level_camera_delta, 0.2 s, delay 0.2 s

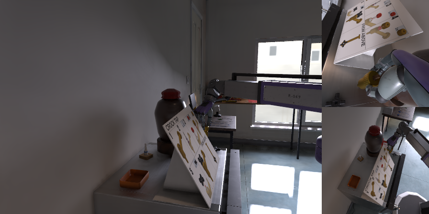R 220 305 1172, 0 100 1, -74 1 -67, 30, tips 15 23 122, 24 69 123, 6 68 123, -8 29 67, -17 31 58. Base. Camera 1324, 0 16 99, 100 2 0

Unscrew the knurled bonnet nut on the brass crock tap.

R500500500499471500505t499498500i500502500m500503500r500500502l500500501 B500500500
